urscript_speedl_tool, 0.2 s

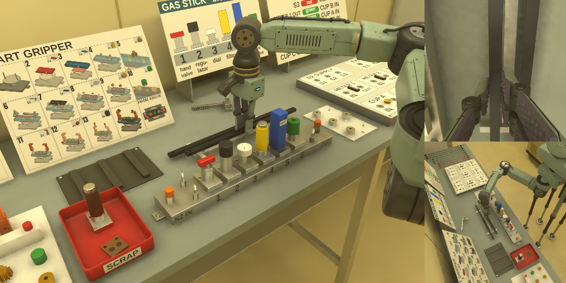R 73 480 810, 0 100 0, -57 0 82, 13. Base. Camera 526, -2 55 84, 100 4 0

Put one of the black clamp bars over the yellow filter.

speedl(in_tool([0.006, -0.009, -0.103, 0.00, 0.00, 0.00]), a=5)
rq_move(241)
set_base([0.000, 0.000, 0.00])
